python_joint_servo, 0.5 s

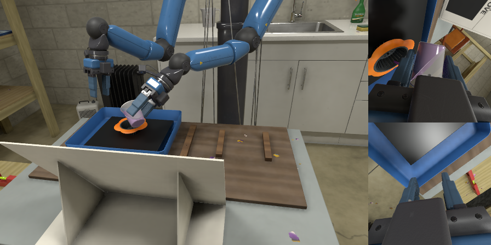R joints 30 18 104 2 -109 -95, 503 -456 942, 21 -9 -97, 89 -40 23, 43. L joints -43 32 61 -3 -36 120, 618 -274 921, 63 -55 -55, 66 2 75, 54. Torso joints 692. Base. Camera 1291 47 1297, -84 -21 -49, -20 98 -6
right.servo_j([0.531, 0.312, 1.819, 0.033, -1.902, -1.665])
right.gripper.move(0.043)
left.servo_j([-0.748, 0.553, 1.061, -0.051, -0.620, 2.097])
left.gripper.move(0.054)
torso.move(0.692)
base.move(0.000, 0.000, 0.000)

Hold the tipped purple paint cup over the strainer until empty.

left.servo_j([-0.804, 0.553, 1.029, -0.368, -0.592, 2.194])
left.gripper.move(0.051)
